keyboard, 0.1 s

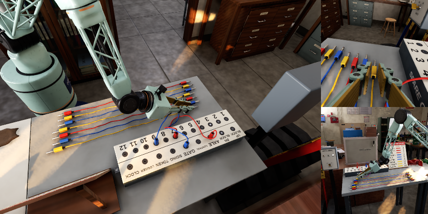R 163 664 529, 80 50 33, 37 0 -93, 19. Base. Camera 700, 4 79 62, 100 -5 0

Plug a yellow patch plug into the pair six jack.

> f2
